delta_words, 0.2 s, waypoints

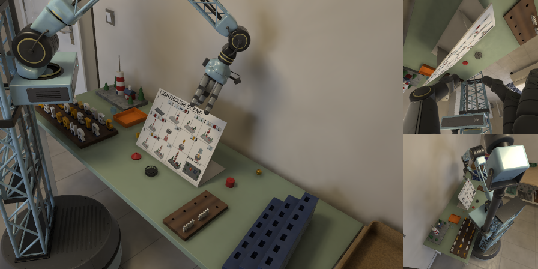R 42 599 1218, -45 89 -3, -5 -6 -100, 50, tips 0 -38 176, 30 123 158, 0 36 178, -30 124 157. Base. Camera 951, 4 54 84, 100 -8 0

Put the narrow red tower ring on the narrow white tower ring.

R right 46 down 12 near 48 ccw 2 open 1t500500500i500502498m500501500r500500501 B500500500
